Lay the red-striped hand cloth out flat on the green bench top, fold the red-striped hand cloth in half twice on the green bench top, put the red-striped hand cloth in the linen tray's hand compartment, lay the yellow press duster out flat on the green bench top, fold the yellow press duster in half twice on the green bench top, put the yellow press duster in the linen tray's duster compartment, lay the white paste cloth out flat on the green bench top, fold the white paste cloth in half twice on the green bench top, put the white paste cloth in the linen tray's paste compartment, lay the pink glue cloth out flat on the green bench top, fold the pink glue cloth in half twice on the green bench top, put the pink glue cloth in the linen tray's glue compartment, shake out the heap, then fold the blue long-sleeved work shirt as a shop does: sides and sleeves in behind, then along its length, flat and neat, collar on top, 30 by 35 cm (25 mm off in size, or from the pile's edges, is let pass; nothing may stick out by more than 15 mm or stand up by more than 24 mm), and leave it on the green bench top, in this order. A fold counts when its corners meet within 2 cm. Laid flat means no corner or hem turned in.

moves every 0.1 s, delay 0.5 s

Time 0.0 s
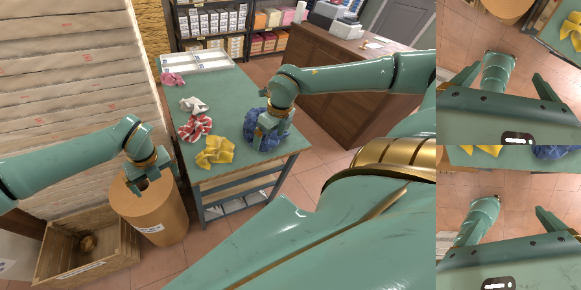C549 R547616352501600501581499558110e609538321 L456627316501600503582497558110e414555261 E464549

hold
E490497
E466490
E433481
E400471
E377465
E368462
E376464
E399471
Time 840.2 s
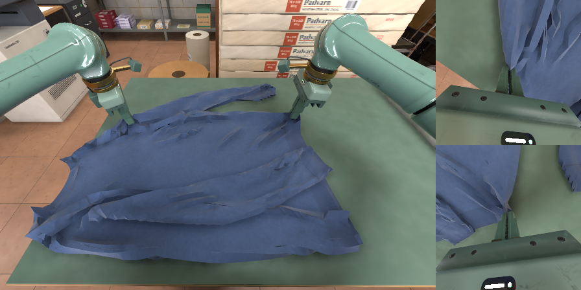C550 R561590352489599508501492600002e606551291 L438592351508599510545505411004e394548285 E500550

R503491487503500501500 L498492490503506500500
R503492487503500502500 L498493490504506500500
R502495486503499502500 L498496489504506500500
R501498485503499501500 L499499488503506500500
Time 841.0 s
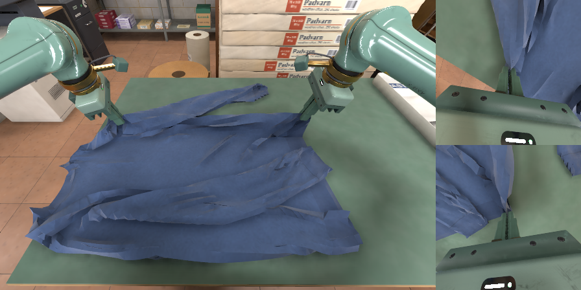C550 R563583342485597518501482598002e618549283 L437586343511598519529515405004e386547277 E500550

R501500484503500501500 L499500486503506500500
R501500484503500501500 L500499486503507500500
R501500484503499501500 L500500486503507499500
R500500484503499502500 L500501487503506499500
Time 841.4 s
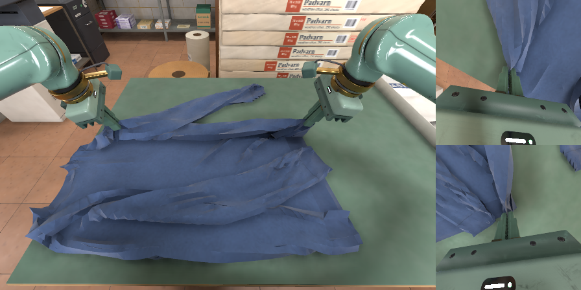C550 R563582336483596523501477597002e623550277 L436586338513597522521519404004e382548272 E500550

R500502485503500502500 L500502488503505499500
R500505486503500502500 L500503489503505499500
R500507486503499501500 L500504490503506499500
R500508486503499501500 L500504490503506499500
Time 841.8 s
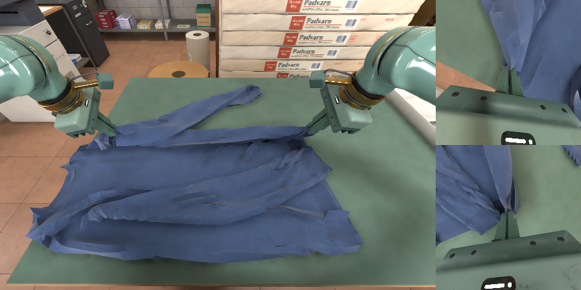C550 R564583329482595527501472596002e627550272 L436585332516595526512524404004e378548266 E500550

R500508486503500501500 L500505489503505498500
R500507486503500501500 L500505489503505498500
R500506486503499501500 L500505489503506499500
R500507487502499502500 L500505489503506499500
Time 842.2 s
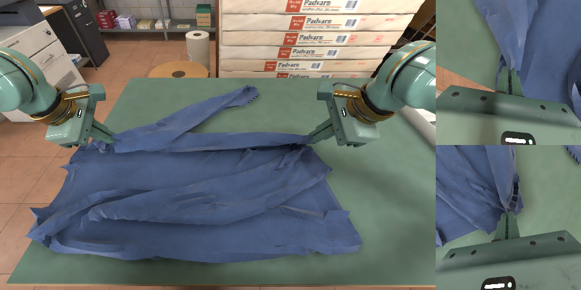C550 R563584323479593531501468595002e631551266 L436587327520594529505529404004e375549260 E500550

R501507487502499502500 L500505489503505499500
R500506487503500501500 L500504490502505499500
R500503491502500501500 L500501494
L500500497
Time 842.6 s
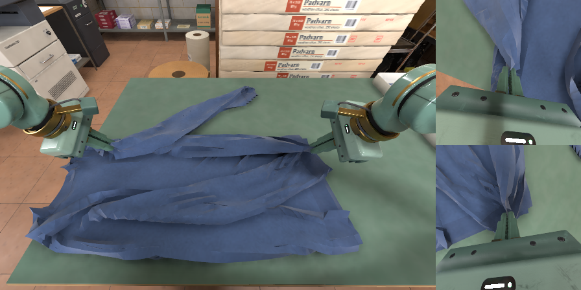C550 R563588316478591536501463593002e635552258 L437589322524592532497533406004e371549252 E500550

L500500499501500500500
hold
hold
L500499500
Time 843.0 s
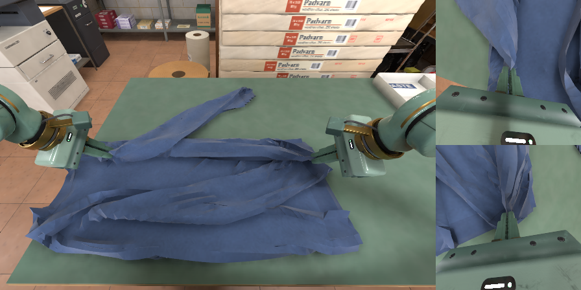C550 R563591312476589539501460592002e638551253 L437591319528590533492536407004e370548248 E500550

R498501500 L502500500
R494504500 L506503499
R491507499500500500514 L509505498
R494504498500500500507 L507504498
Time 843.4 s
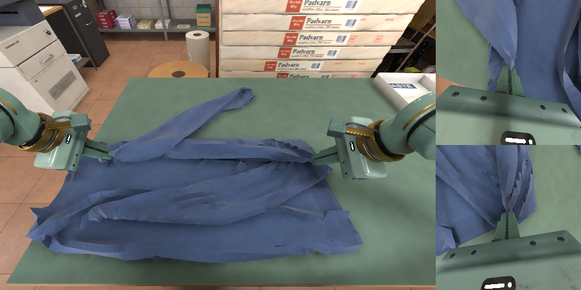C550 R564591311475589538501461592002e638551252 L437591318528590534492537407004e369547247 E500550

R499500497500500500516
R501497497
R501495496500500500506 L500499499
R502489496499500500500
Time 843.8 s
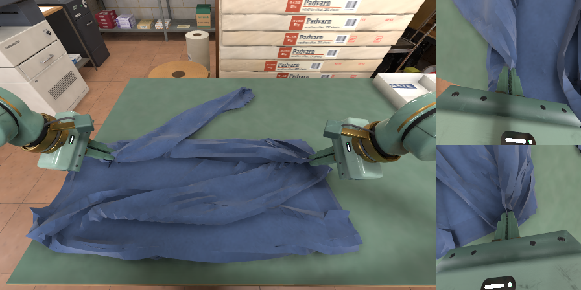C550 R562592312475589538501461592002e637552253 L438592318528590534492537407004e370548248 E500550

R504483496497500500506
R504481496496500500500
R501482501497499500504
R495484515497498499500
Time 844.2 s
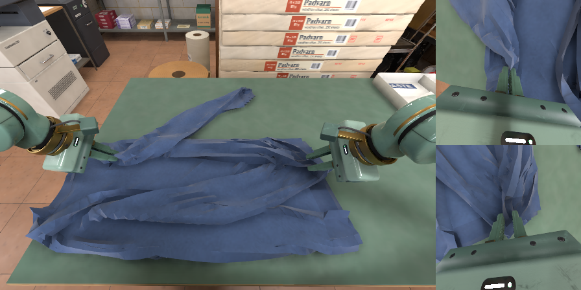C550 R561592311475589538501461592024e637553254 L439592318528590534492537407004e370549249 E500550

R489486529497496499503
R486486536498496499500
R487486536498496498504
R488485535498496498500
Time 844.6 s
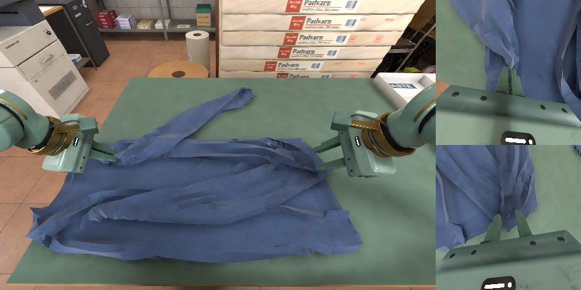C550 R563585309475590535501464593034e637550254 L439592318528590534492537407004e370549249 E500550

R487486536498496499504
R487486537499496499500
R486488537500496499500
R483496538502496499500
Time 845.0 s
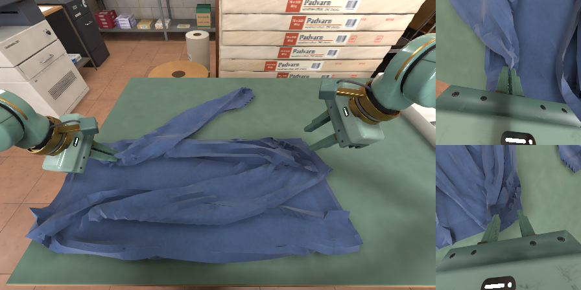C550 R558579321475592530496468595041e631550266 L439592318528590533492537407004e370549249 E500550

R480504539503496500500
R479509540504496501500
R480510541505496501500
R480509540505497501500
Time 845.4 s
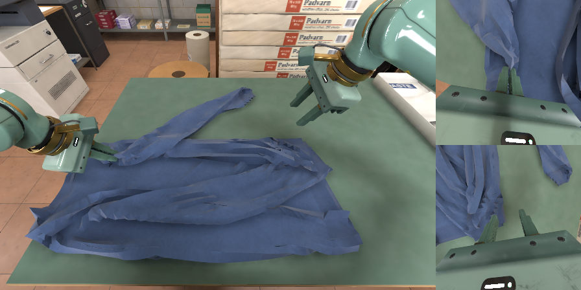C550 R553573337475594525489472595045e620548280 L439592318528590534492537407004e370549249 E500550

R479509540505497501500
R480510540505496501500
R483509536505497501500
R491505521
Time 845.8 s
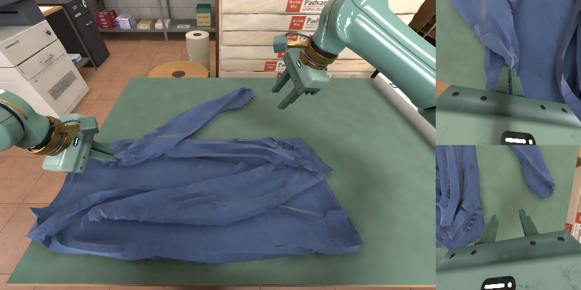C550 R544575354473593525482469593045e607549291 L439592318528590534492537407004e370549249 E500550

R498501507502500500500
R501499500
hold
hold
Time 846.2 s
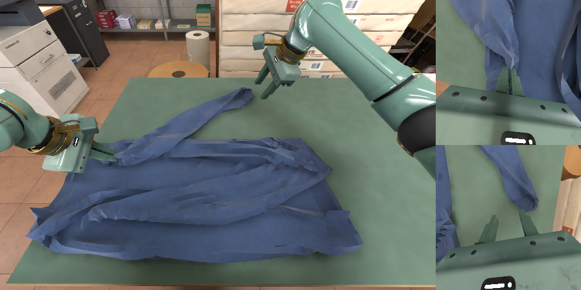C550 R536579370470591528477464591045e592552298 L439592318528590534492537407004e370549249 E500550

R500501505500508502500
R499502510499515505503
R499503511499518506500
R499503511499519506497
